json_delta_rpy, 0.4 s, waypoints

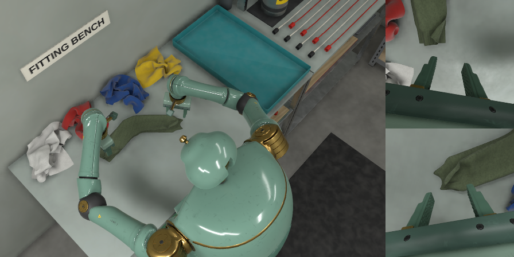R 547 -197 846, 5 5 -100, 80 59 7, 59. L 606 137 915, 0 0 -100, -100 9 0, 45. Base. Camera -127 427 2330, 34 -36 -87, -73 -69 1

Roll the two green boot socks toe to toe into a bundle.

{"right": {"position": {"x": 3.7, "y": 4.0, "z": -70.8}, "rotation": {"roll": -0.2, "pitch": -1.0, "yaw": 9.4}}, "left": {"position": {"x": 0.0, "y": -0.2, "z": 0.2}, "rotation": {"roll": 0.0, "pitch": -0.1, "yaw": 0.1}}, "base": {"forward": 0.1, "left": 0.0, "turn_left": 0.0}}
